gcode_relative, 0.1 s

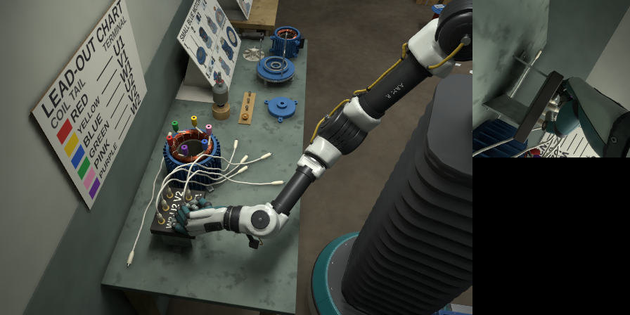R 363 -647 117, -41 -90 -17, 91 -41 -4, 14, tips 17 26 107, 17 67 108, 6 44 70, -10 42 61, -22 40 55. Base. Camera 752 -300 911, -58 -28 -77, -44 90 0

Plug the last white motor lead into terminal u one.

G91 G1 X1.5 Y2.9 Z1.5 A0.0 B0.0 C0.0 S12.9
M100 (ring) 0.0 -0.7 1.9
